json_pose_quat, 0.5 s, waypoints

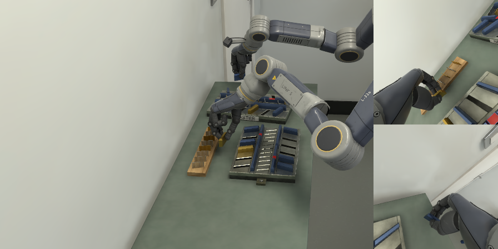R 610 -389 60, 5 -7 -100, 57 -82 8, 5, tips 15 37 124, 24 57 125, 7 57 125, -10 41 58, -21 40 53. L 580 71 60, 11 16 -98, -98 18 -8, 5, tips 15 -37 124, 24 -57 125, 6 -56 126, -10 -40 58, -21 -40 53. Base. Camera 305 1344 759, 26 -85 -45, -97 -25 -8
{"right": {"position": [0.610, -0.389, 0.060], "rotation": [0.038, 0.954, 0.298, 0.013], "gripper": 0.005, "thumb": [0.015, 0.037, 0.124], "index": [0.024, 0.057, 0.125], "middle": [0.007, 0.057, 0.125], "ring": [-0.010, 0.041, 0.058], "little": [-0.021, 0.040, 0.053]}, "left": {"position": [0.580, 0.071, 0.060], "rotation": [0.092, -0.639, 0.763, 0.025], "gripper": 0.005, "thumb": [0.015, -0.037, 0.124], "index": [0.024, -0.057, 0.125], "middle": [0.006, -0.056, 0.126], "ring": [-0.010, -0.040, 0.058], "little": [-0.021, -0.040, 0.053]}, "base": [0.000, 0.000, 0.000]}

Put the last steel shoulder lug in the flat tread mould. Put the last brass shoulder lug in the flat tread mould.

{"right": {"position": [0.605, -0.367, 0.074], "rotation": [0.037, 0.954, 0.298, 0.012], "gripper": 0.000, "thumb": [0.016, 0.048, 0.121], "index": [0.023, 0.052, 0.124], "middle": [0.006, 0.051, 0.123], "ring": [-0.010, 0.042, 0.056], "little": [-0.022, 0.042, 0.051]}, "left": {"position": [0.558, 0.069, 0.075], "rotation": [0.092, -0.639, 0.763, 0.026], "gripper": 0.000, "thumb": [0.017, -0.048, 0.121], "index": [0.023, -0.052, 0.124], "middle": [0.006, -0.051, 0.123], "ring": [-0.010, -0.041, 0.057], "little": [-0.021, -0.041, 0.051]}}
